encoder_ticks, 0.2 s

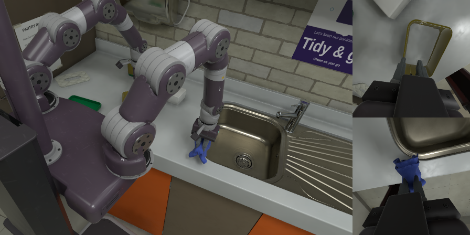R joints 15 35 29 102 3 13 -25, 402 -276 92, 2 1 -100, 13 -99 0, 16. L joints -4 55 8 80 0 37 -45, 538 153 117, -1 0 -100, -75 -66 1, 30. Torso joints 880. Base. Camera -259 -466 833, 67 33 -67, 52 -85 11
2215,2445,2381,3211,2080,2191,1763,16,2001,2672,2140,2957,2052,2472,1538,30,880,0,0,2048

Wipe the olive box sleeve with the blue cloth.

2144,2407,2377,3228,2140,2212,1714,8,2008,2682,2137,2943,2047,2475,1535,30,880,0,0,2048
